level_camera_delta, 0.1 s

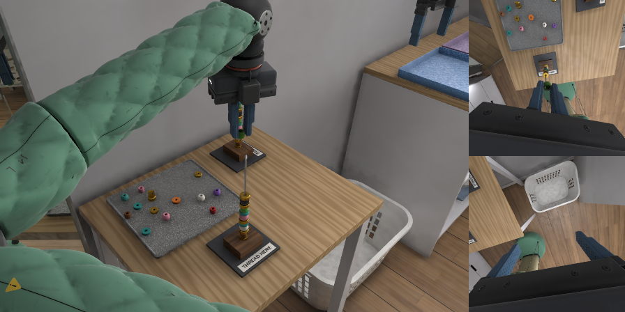R 481 349 972, 0 100 0, 80 0 60, 110. L 16 408 631, -1 100 0, 95 0 33, 15. Base. Camera 712, 1 60 80, 100 -1 0

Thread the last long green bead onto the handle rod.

R500500500 L508508478499489499497 B500500500
